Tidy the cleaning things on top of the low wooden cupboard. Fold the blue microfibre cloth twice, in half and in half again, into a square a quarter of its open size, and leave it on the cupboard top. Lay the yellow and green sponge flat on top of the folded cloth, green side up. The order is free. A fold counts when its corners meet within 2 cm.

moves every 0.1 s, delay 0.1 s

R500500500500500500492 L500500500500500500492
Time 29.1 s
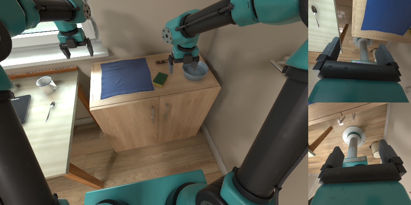C553 R530612382500600500598500518094 L412607402500600500598500518094

R492502510500508500500 L502503504500492500500
R479504526500519500486 L504507511500479500487
R471507537500526500500 L505510516500471500500
R469507539500529500491 L505510516500470500491
R469507539500530500500 L505511516500469500500
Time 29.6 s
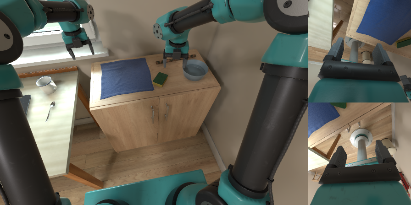C553 R521614394500600500599500489073 L414610406500600500588500548073

R469507538500528500492 L505510516500470500491
R468507540500528500500 L506510517500469500500
R470507538501528500491 L506510515500470500492
R470507538501528500500 L505510515500470500500
R469507539500529500491 L505510516500469500491
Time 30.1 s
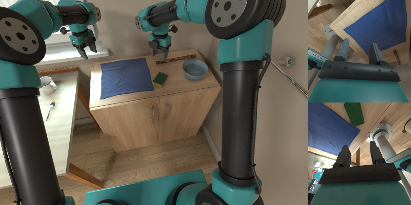C553 R504618415500600500579500439052 L417616415500600500547500588052

R469507539500529500500 L505510517500469500500
R469507539501529500492 L505510517500469500492
R470507538501528500500 L505510515500470500500
R472506535500526500500 L505509514501473501500
R477505528500520500500 L504508512501478501500
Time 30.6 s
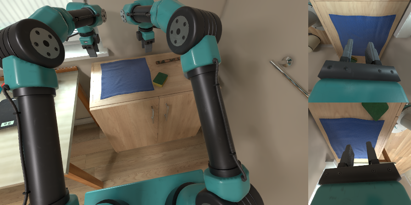C553 R487621436500600500537500407035 L419621424500600500492500600035

R487503515501511500500 L502505507500488500500
hold
hold
hold
R501520501 L500519499500500500500
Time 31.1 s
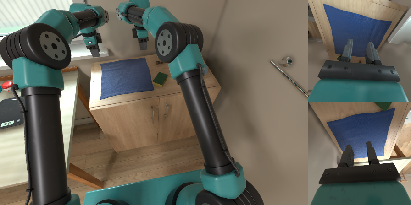C553 R483622441500600500523500403035 L420622426500600500477500597035

R501539501500499500500 L499538498
R501549501 L498548498500499500500
R501545500500499500500 L498543498
R502548501 L499547499
R501546501 L499545499
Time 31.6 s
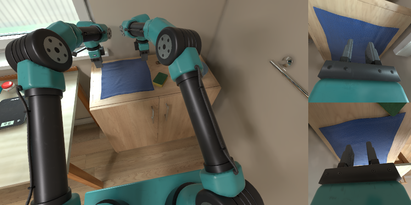C553 R483643442500600500524500403035 L419643425500600500476500597035

R501546501500499500500 L498545499
R501545500 L498543498500499500500
R501536500 L500535499
R500526500 L500524499
R500518500 L499517499
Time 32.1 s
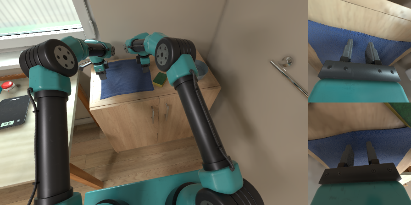C553 R484666442500600500525500403035 L419665425500600500475500597035

R500515500 L499514500
R501509501 L500509500
hold
hold
hold
hold
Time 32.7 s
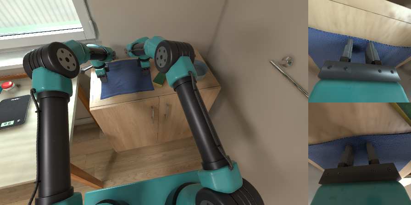C553 R484671442500600500525500403035 L419670425500600500475500597035

R500502499 L500502500
L500503500
R500502500 L500503500
R500503500 L500503500
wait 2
R500502499500500500495 L501502500500500500495
